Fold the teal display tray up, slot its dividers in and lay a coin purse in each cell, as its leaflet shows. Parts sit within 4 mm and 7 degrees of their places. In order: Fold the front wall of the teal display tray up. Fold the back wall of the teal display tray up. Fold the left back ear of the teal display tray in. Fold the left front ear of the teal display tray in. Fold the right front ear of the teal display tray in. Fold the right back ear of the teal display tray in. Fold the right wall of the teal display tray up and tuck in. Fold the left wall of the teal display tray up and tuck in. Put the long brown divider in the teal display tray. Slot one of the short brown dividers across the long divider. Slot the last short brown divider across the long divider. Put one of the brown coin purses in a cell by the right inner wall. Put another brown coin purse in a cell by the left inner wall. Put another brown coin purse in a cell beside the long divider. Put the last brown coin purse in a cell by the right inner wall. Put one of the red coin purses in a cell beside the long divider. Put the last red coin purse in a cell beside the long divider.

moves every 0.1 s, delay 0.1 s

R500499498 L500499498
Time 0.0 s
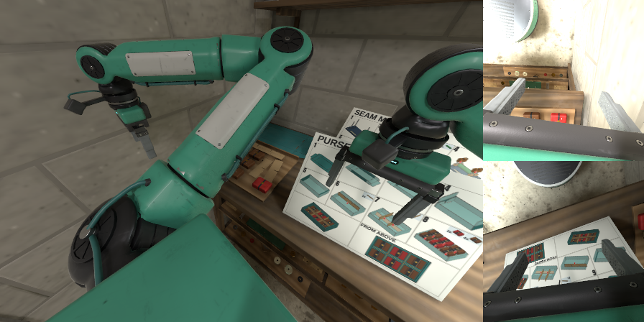C540 R561570299500600500432500573110e626555246 L429573348500600500432500573110e521517342 E547540

R500497498 L500497498
R500493499e500495500 L500492499e502495499
R500487499e500488500 L500486499e502488500
R499480498e501481500 L500480498e502482500
R499475498e500478500 L500476498e502479499
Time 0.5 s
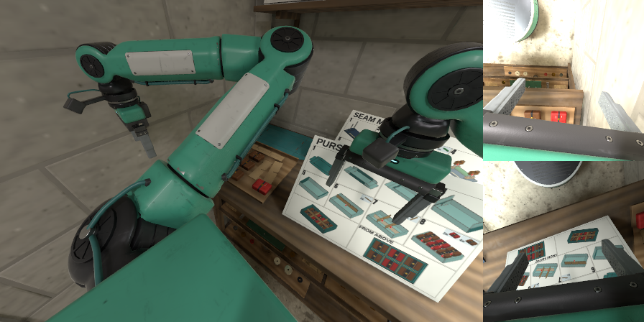C540 R561570299500600500432500573110e626556246 L429573348500600500432500573110e521518342 E547540

R500471498e499475500 L500470498e502477498
R500472498e500475500 L500471498e502478498
R500477498e500479500 L500477499e502480499
R500479499e500481500 L499480499e502482500
R500479499e500480500 L499478499e502482500
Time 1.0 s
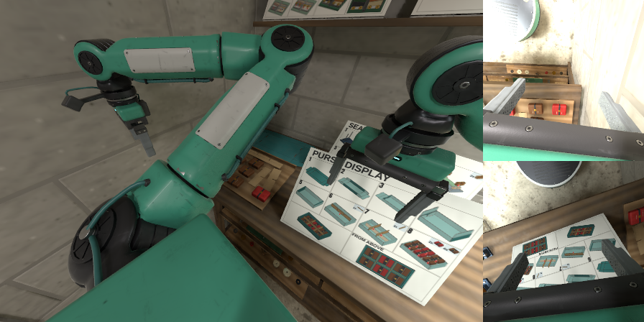C540 R561569298500600500432500573110e626555246 L429571348500600500432500573110e521517341 E547540

R500479498e501481500 L500479498e502482500
R500478498e501480500 L500478498e502480499
R500478498e500480500 L500478498e502480499
R500479498e500480500 L500478498e502481500
R500478498e500479500 L500478498e502481500
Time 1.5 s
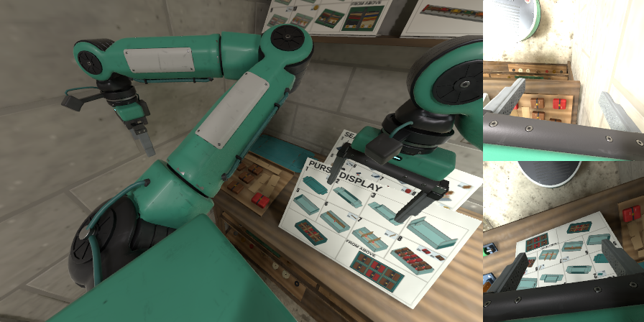C540 R561568298500600500432500573110e626555246 L429571348500600500432500573110e521517341 E547540

R500477499e500479500 L500477499e502480500
R500477498e500479500 L500477498e502480499
R499481498e501481499 L500480498e502482500
R500486498e501485499 L500486498e502485501
L500492498
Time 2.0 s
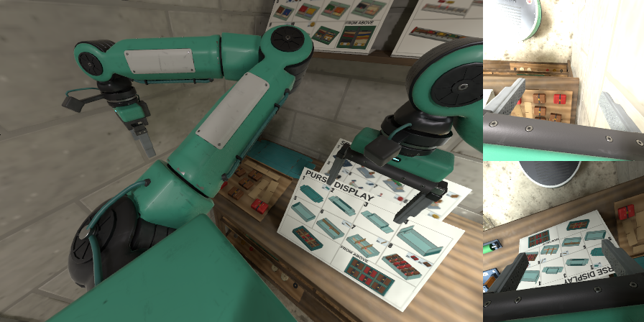C540 R561569298500600500432500573110e626555246 L429572348500600500432500573110e521518341 E547540

L500497498
R500499498
hold
R499498498
hold
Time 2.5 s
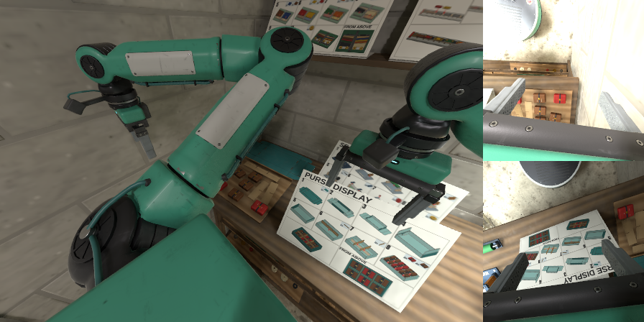C540 R561570298500600500432500573110e626555246 L429573348500600500432500573110e521517342 E547540

Le501489492
Le499473480
Le497464473
Le494463471
Le491464470
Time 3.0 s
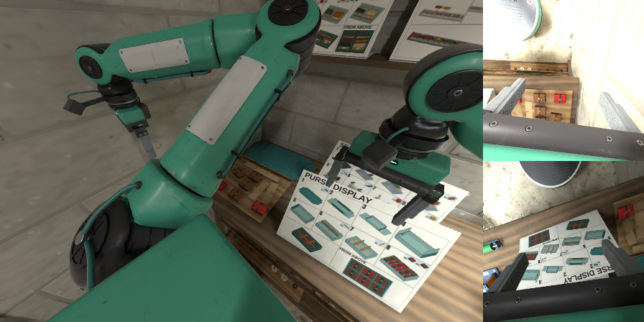C540 R561570298500600500432500573110e626555246 L429573348500600500432500573110e520508335 E547540

Le489466470
Le487469471
Le485470471
Le483472472
Le481473472
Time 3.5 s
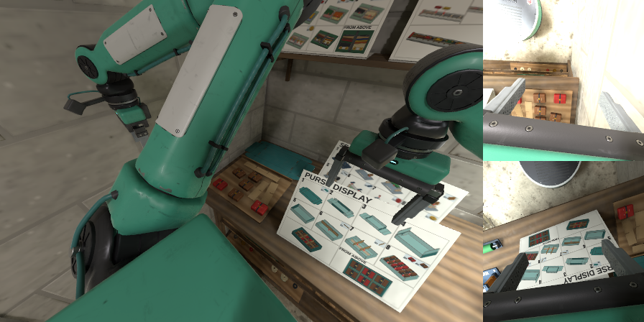C540 R561570299500600500432500573110e626555246 L429573348500600500432500573110e512489320 E547540

R503499498501499500500 L510500504501500499500e490482476
R508499498501498499500e506496492 L528502515503499497500
R512499498501497499500e508491488 L542503523505498496500
R515500498501497499500e508490487 L547503526505498496500
R514500498501496499500e508492487 L548503526505498495500
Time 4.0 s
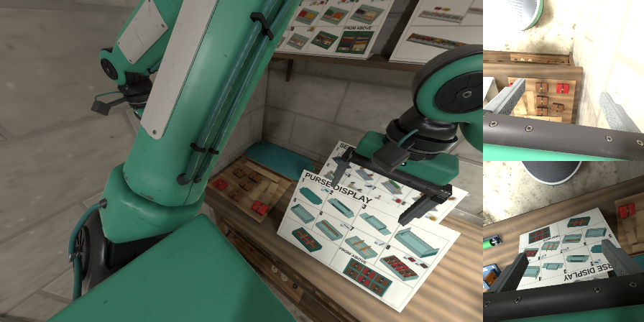C540 R564570298501600501429500571110e628553243 L442574355504600504430500572110e512482309 E547540

R512499497501496499500e507491488 L546503525506498495500
R511499497501497499500e507492487 L545504525506497495500
R511499497501497499500e507493487 L546504526506497495500e520512492
R513499498501496499500e507493487 L547504527505498494500
R513499499501496499500e507492487 L547503528505498494500e509504493
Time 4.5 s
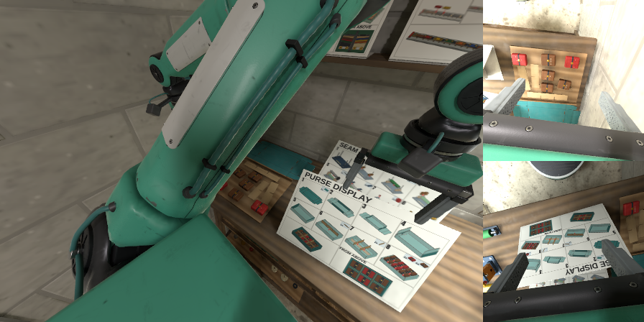C540 R571570298503600502425500566110e631549237 L466577370511598514427499569110e523489304 E547540

R512500499501497499500e506493487 L546505527505498495500e496494489
R511499498501497499500e506493487 L545503527506498495500e485484489
R511499497501497499500e506494487 L544503526506498495500e488488494
R512499497501496499500e505493487 L545503527506498494500
R513499498501496499500e505493487 L547504528506498494500e502503504
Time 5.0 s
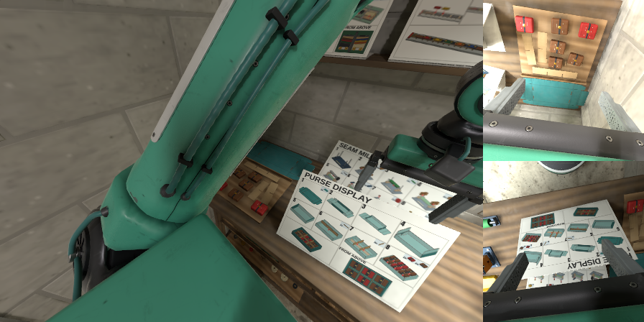C540 R578571298504600504421501561110e634544230 L490579384519596523425499566110e522486299 E547540

R513500499501497499500e504494488 L547504528506498495500e500501506
R512499499502497499500e504493488 L546503527506498495500
R511499498502497499500e504493488 L545502527505498495500
R513499498501497499500e503491487 L542505527507499493500
R515499498501497499500 L537511527512499490500
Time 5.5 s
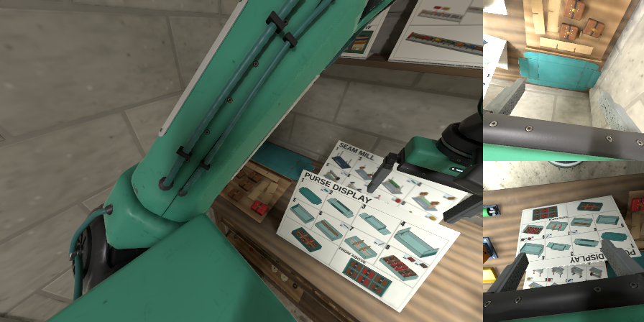C540 R584571297505600507417500556110e636540223 L514582399526591532422500563110e524489301 E547540

R516498498502497498500e504497488 L531515526515500488500e501508517
R516498498502498498500 L528515526515500487500
R516499498502498498500 L528515526515500487500
R516500498502498498500 L529516526516500488500
R516500498502497498500 L530515526516500488500
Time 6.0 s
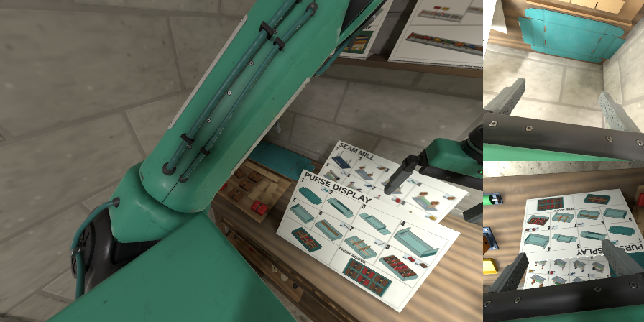C540 R593571297508599510415501552110e639538217 L531590413543573553422501563110e525493310 E547540

R517500498501497498500 L529514525516500488500
R518499498501498498500 L528514525516500488500
R517499498502498498500 L527514524516499487500
R512499498 L520511519513499490500
L509505509507500495500
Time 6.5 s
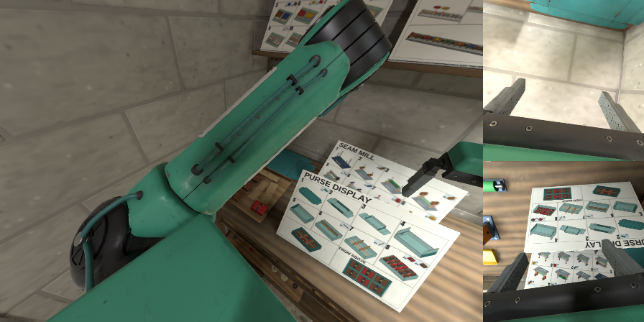C540 R602571296510599514413503549110e641540211 L547598426556546569422501562110e535511318 E547540

R500498499
hold
hold
hold
R494506502500499500500 L498510514494500505500
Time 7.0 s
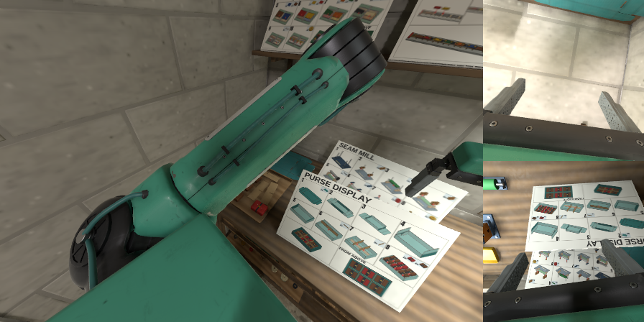C540 R603570296511598514413503549110e641541211 L548598428557542571422500562110e538515320 E547540

R488512504500498500500 L496521528488500509500e487508528
R484515506500498499500 L493526536486500511500e490519531
R484515506500498499500 L492526535486500512500e496528528
R486515504500498500500 L493523533486500512500e499535527
R487515503500498500500 L494522532486500512500e500544527
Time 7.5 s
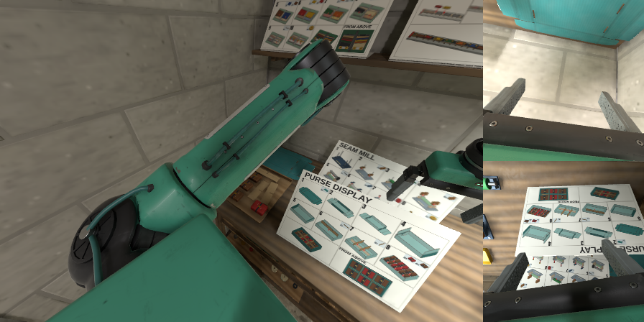C541 R597577299511598514411504546110e641543214 L546610442548565559422500563110e534522331 E547540

R486515503500498500500 L494523532486500512500e497551530
R486515504500498500500 L494523532486500512500
R486515505500498500500 L493523532486499511500
R486514504500498500500 L492522531486499511500
R489511503 L494517524489500509500
